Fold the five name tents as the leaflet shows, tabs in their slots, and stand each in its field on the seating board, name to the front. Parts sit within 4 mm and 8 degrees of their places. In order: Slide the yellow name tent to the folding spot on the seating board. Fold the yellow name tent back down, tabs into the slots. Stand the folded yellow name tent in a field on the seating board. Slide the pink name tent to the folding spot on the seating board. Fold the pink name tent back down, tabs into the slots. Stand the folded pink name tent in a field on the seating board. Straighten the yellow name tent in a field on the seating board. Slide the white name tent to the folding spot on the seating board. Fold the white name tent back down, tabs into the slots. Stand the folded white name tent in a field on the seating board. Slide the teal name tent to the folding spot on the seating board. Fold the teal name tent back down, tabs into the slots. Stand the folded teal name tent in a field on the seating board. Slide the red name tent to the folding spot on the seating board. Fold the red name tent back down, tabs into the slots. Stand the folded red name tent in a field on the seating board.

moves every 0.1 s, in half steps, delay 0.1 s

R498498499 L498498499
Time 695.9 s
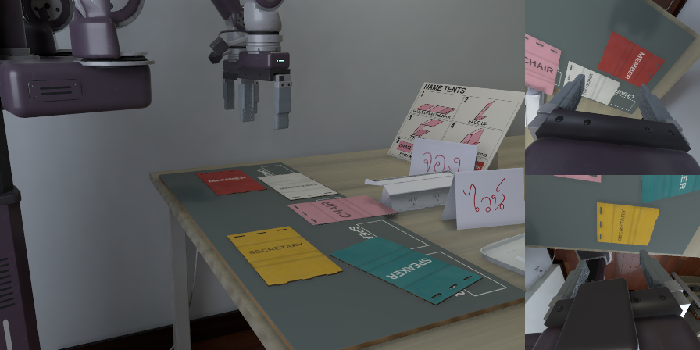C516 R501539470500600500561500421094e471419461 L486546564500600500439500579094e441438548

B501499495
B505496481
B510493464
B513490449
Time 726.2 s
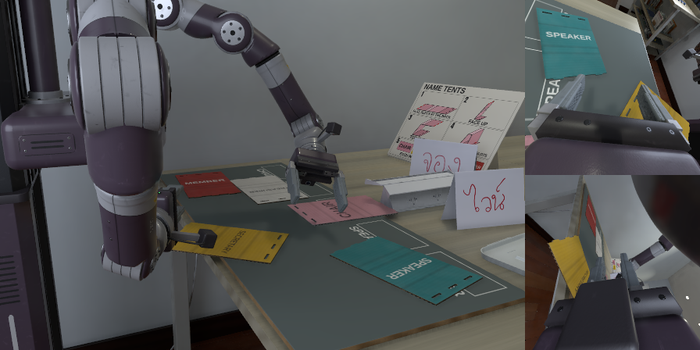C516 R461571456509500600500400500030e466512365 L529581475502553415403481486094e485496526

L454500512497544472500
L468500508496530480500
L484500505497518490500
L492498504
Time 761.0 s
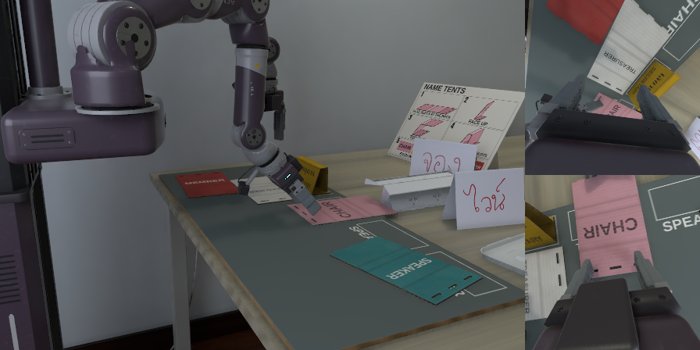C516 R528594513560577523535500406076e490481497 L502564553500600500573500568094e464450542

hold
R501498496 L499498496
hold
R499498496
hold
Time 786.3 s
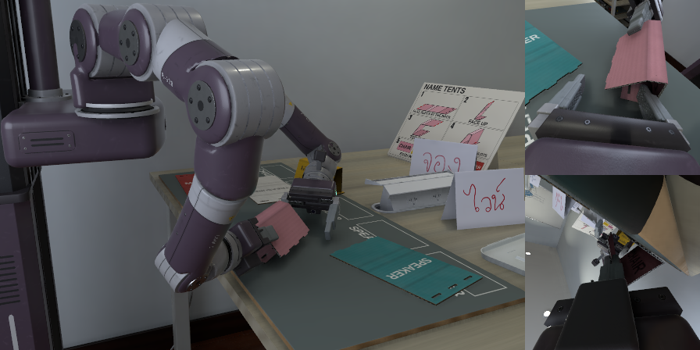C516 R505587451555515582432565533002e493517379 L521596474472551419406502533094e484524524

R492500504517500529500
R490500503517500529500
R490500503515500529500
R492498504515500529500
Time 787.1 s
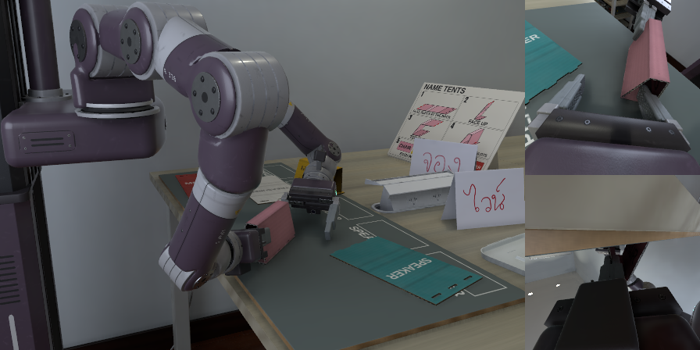C516 R502588452547519586412521543002e494515379 L521596474472551419406502533094e484524524

R495498502512500521500
R495496502509500516500
R497496501509500511500
hold
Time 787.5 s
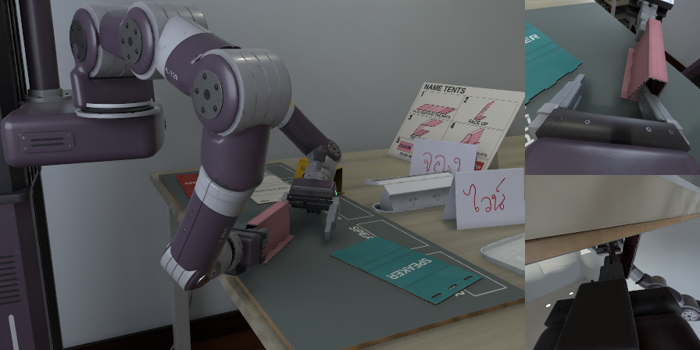C516 R501588453544519588410503544002e494514379 L521596474472551419406502533094e484524524

hold
hold
R499498502504502501500
R500498500503502503500
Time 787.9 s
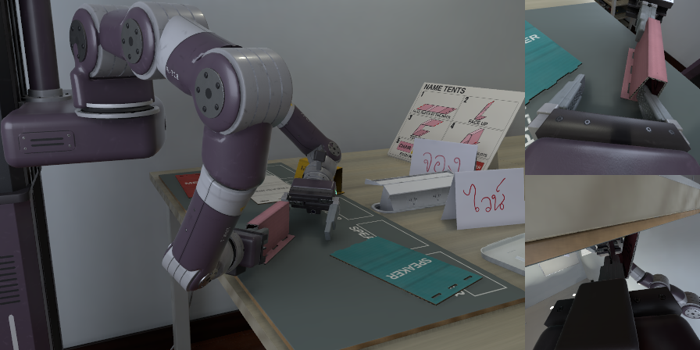C516 R501588453543519588410500544002e495514380 L521596474472551419406502533094e484524524

R502500501
hold
R499502502
R499504502
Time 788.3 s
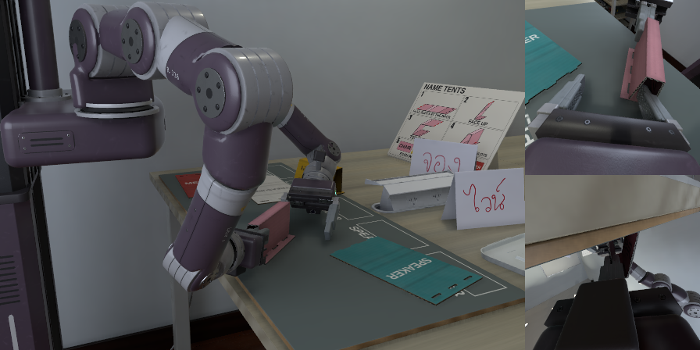C516 R501588453543519588410498544002e495514380 L521596474472551419406502533094e484524524

R499506502
R499508502
R500508500502500501500
hold
hold
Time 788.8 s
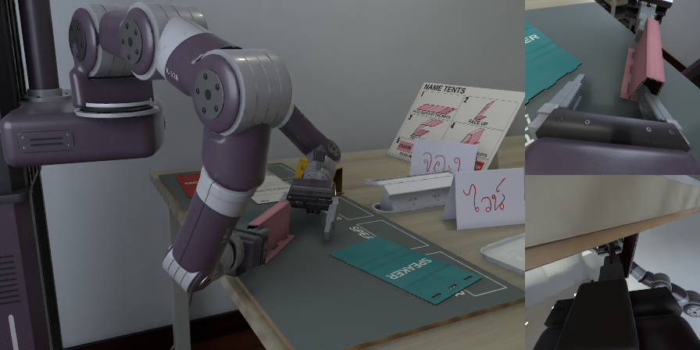C516 R501588453543519588410498544002e495515380 L521596474472551419406502533094e484524524

R499506502
R499502502
R499500502
R501496503
hold
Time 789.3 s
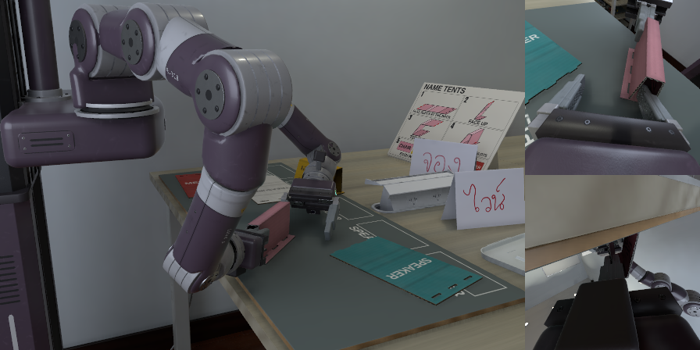C516 R501588453543518588410498544002e495515380 L521596474472551419406502533094e484524524

R502498501
hold
hold
hold
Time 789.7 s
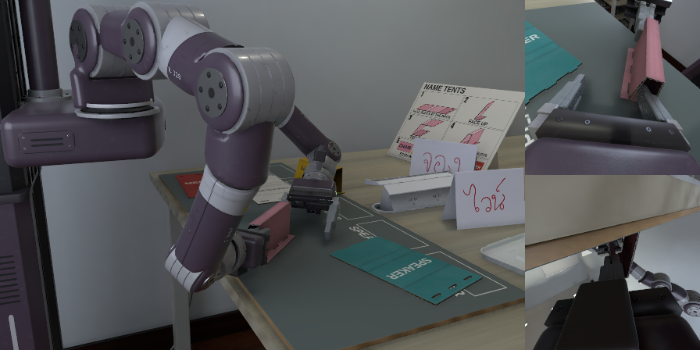C516 R502588452543519588410498544002e495514380 L521596474472551419406502533094e484524524

hold
R499496502
R499496502499502497500
R499498502498502493500
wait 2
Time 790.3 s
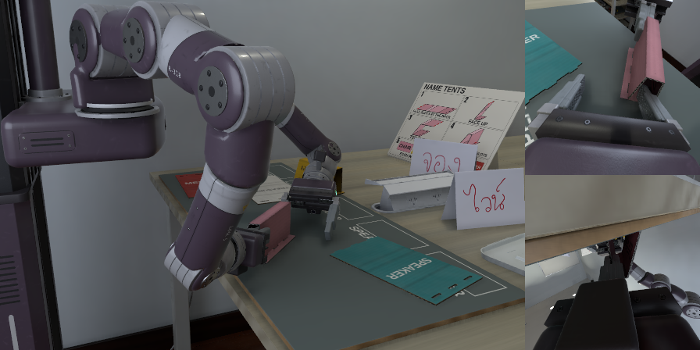C516 R502587453543519588410501544002e495514380 L521596474472551419406502533094e484524524

hold
hold
R497498501501502498500
R497500501
R499502502
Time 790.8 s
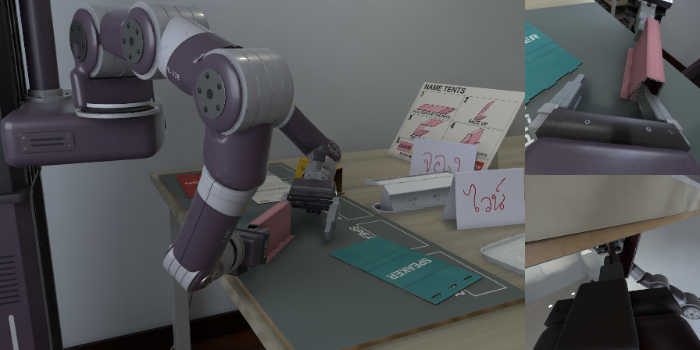C516 R502588453544519588410502544002e495514380 L521596474472551419406502533094e484524524

R500504500
R500504500
R500504500
R500506500
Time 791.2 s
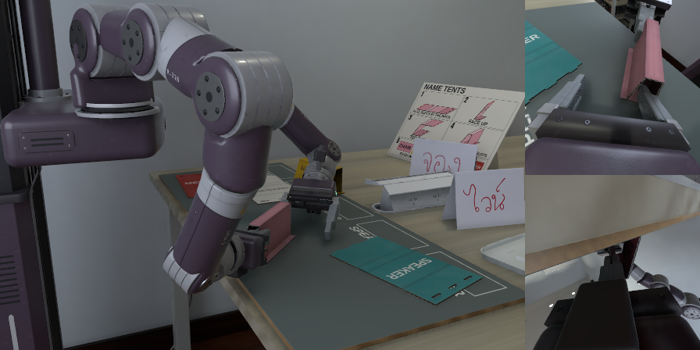C516 R502588452544518588410502544002e495515380 L521596474472551419406502533094e484524524

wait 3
R497502501
R497498501
R496496501
hold
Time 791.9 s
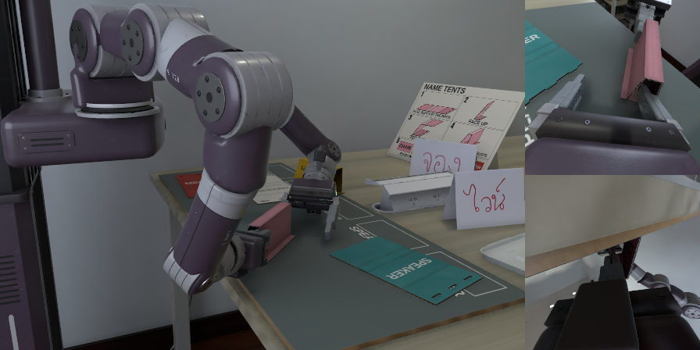C516 R502588452544518588410501545002e495515380 L522596474472551419406502533094e484524524

R498494499
hold
hold
hold
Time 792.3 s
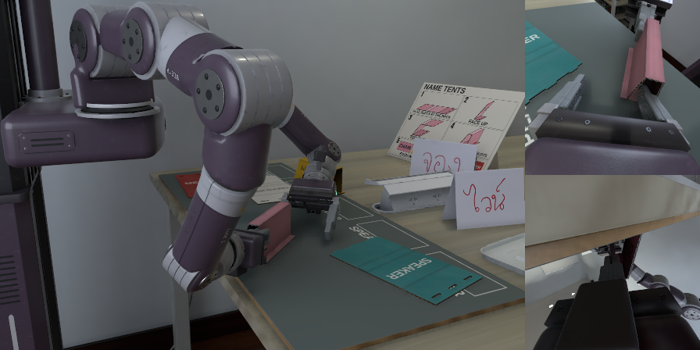C516 R502588452544519588410502544002e495514380 L522596474472551419406502533094e484524524

R498494499
R499492502
R499492502
hold
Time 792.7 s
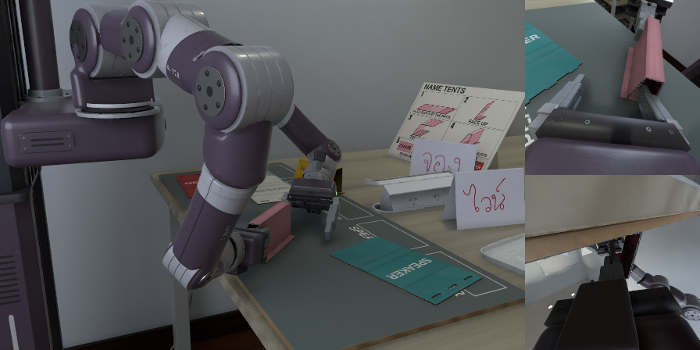C516 R502587452544520588410502545002e495514380 L522596474472551419406502533094e484524524

R497494501
hold
hold
R499498502
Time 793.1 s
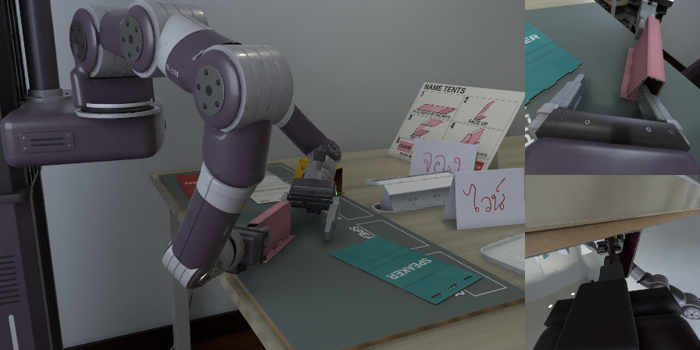C516 R502587452544519588410502544002e495513380 L521596474472551419406502533094e484524524

hold
hold
R499500502
R497502501504500501500
R498502499506500502500
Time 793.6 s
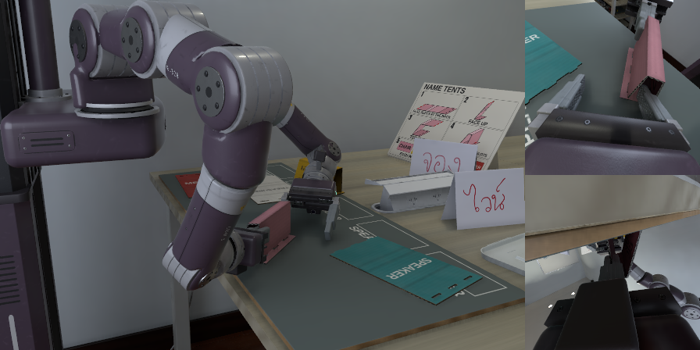C516 R502587452544519588410502544002e495514380 L521596474472551419406502533094e484524524

R500502500
hold
hold
hold
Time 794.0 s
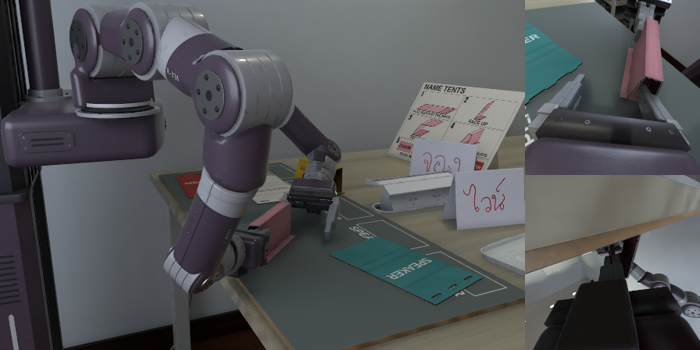C516 R502588452544518588410500544002e495515380 L521596474472551419406502533094e484524524

hold
R497500503
R497502503
R499502502
R497504501
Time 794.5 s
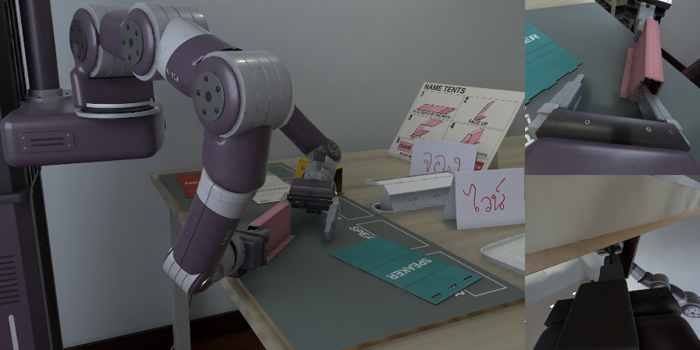C516 R502588452544518588410500544002e495515380 L521596474472551419406502533094e484524524

R497506503
R495508502
R495508502
R495506502501500498500
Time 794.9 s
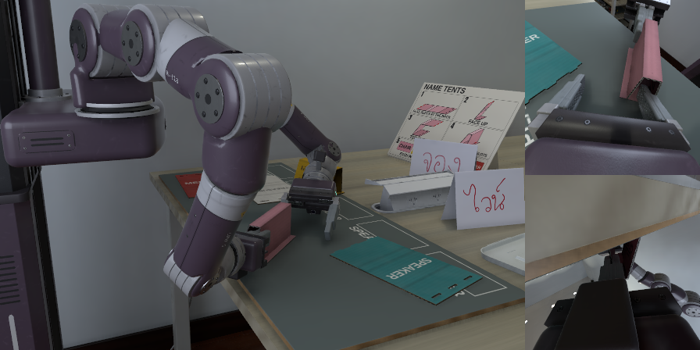C516 R502588452544517588411499545002e495516380 L521596474472551419406502533094e484524524

R495508502501500498500
hold
hold
R497506503
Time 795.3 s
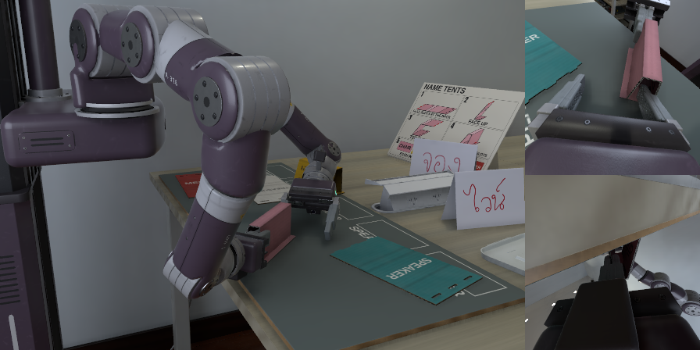C516 R502588452544516588411499545002e494516380 L521596474472551419406502533094e484524524

R497502503
R497500503
R495498502
R495496502
R496494501
hold
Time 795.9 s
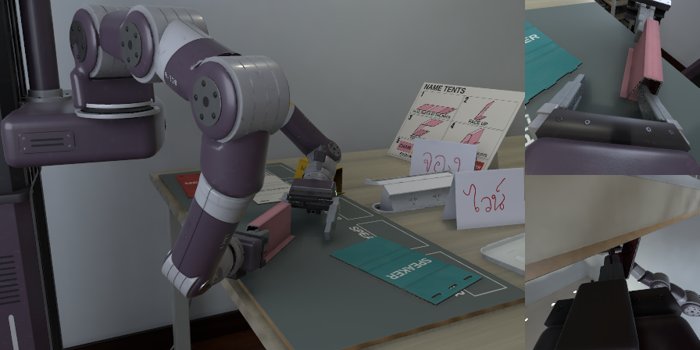C516 R502588452544517588411500545002e494516379 L521596474472551419406502533094e484524524

hold
hold
R497496501
R496496501
R496494501
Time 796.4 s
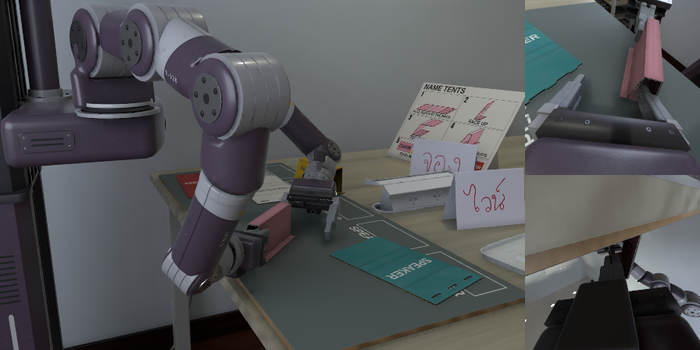C516 R502588452544518588411500545002e494515379 L521596474472551419406502533094e484524524

R497494501
hold
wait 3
R497494501
hold
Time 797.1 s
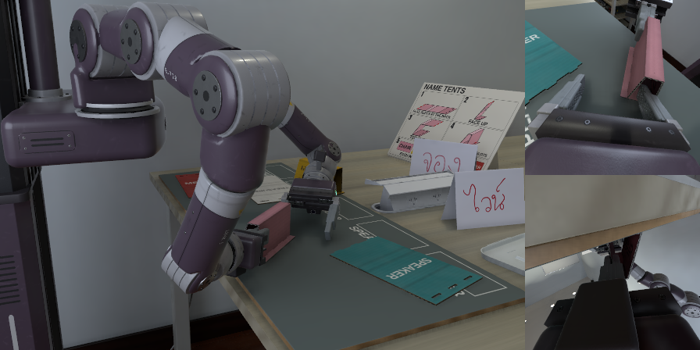C516 R501588452544518588411500545002e494515379 L521596474472551419406502533094e484524524

hold
hold
R497498501
R497502501503500499514
R497502501503500499508
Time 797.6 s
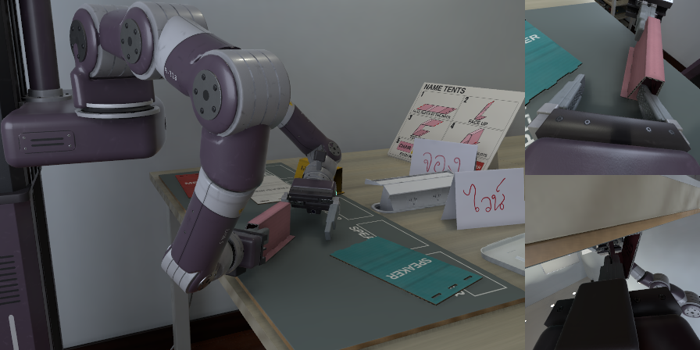C516 R501587452544518588411500545002e494515379 L521596474472551419406502533094e484524524

hold
hold
hold
hold
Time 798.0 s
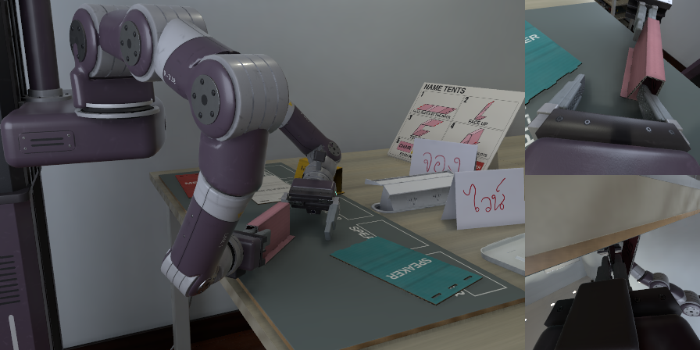C516 R501588452544517588411500545010e494516379 L521596474472551419406502533094e484524524

hold
R495498496
R491496489
R488494481
R485494476
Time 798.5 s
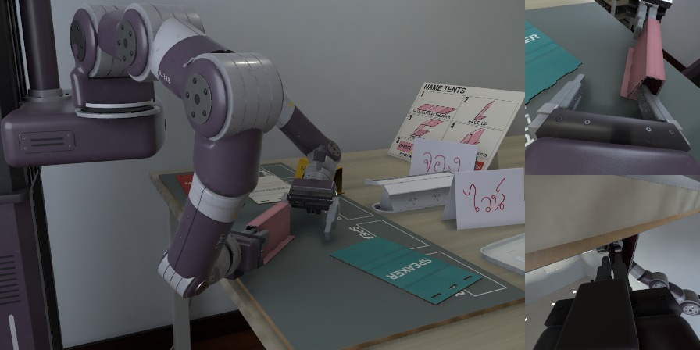C516 R500587450544517588411500545010e492515378 L521596474472551419406502533094e484524524

R486494472
R488494473
R490494480
R490494486
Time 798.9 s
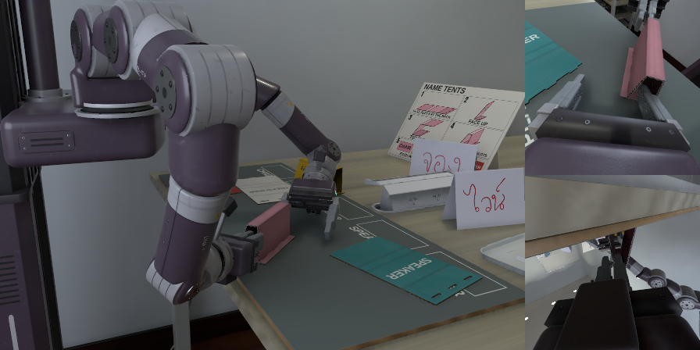C516 R498586444544517588411500545010e485513372 L521596474472551419406502533094e484524524

R494496494
hold
hold
R497498501498500495520 L500498500
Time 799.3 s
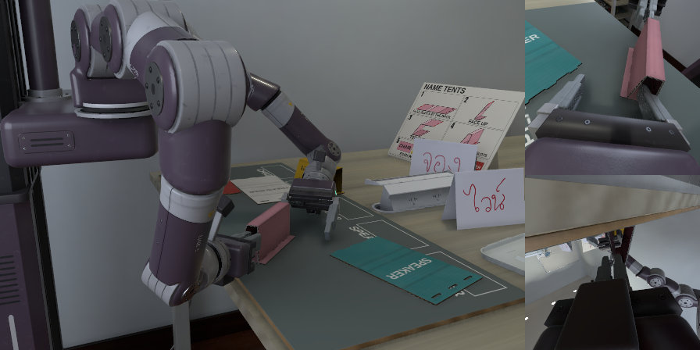C516 R497586443544517588411500545010e483512371 L521596474472551419406502533094e484524524

R496496501493500489500 L502492501
R495494502489500482500 L506488506
R494492504488500475500 L507486517
R492490504486500472500 L507482528
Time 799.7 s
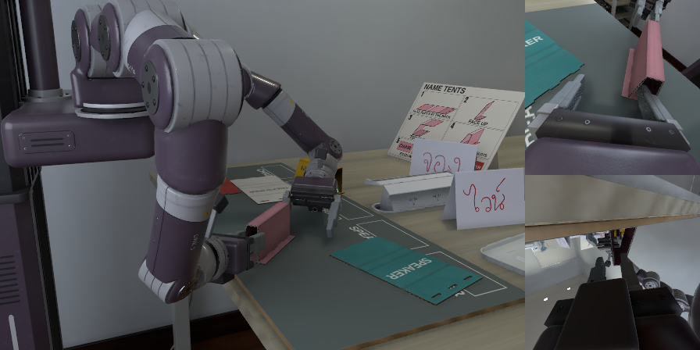C516 R497586443546517587411512544030e482512370 L523594475473551419406502533094e484523524

R492488504485500469500 L507474534503500499500
R492488506484500467500 L503462528508502496500
R490490505484502467500 L498452518515504494500
R488490504484502467500 L490444505524504491500
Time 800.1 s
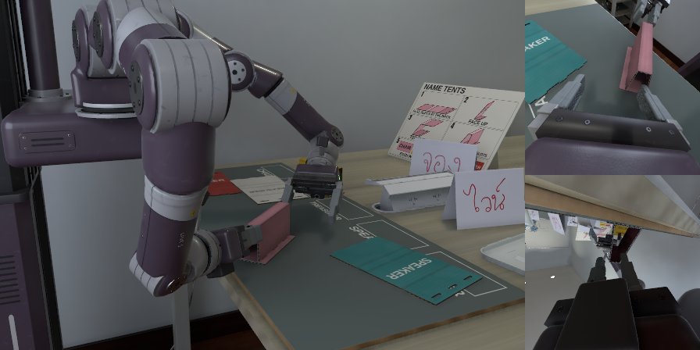C516 R495583444550516585417537542030e479512369 L524588481473555421406503534094e485517527

R488488504484500467500 L482444492529506491500
R488486504484500467500 L473448480529508489500
R488488504484500467500 L465456473529508491500
R487488506483500469500 L455472465526506492500
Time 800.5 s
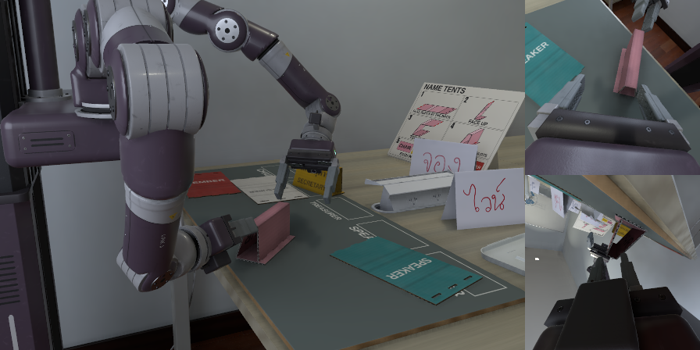C516 R493581445555513583432564536030e473513367 L519577478476573436408503538094e481490520

R487488508483500469500 L447488458524506491500
R486488510484500467500 L445492458524506491500
R486490510484500467500 L449490459523506493500
R487490508484500467500 L457490464519506494500
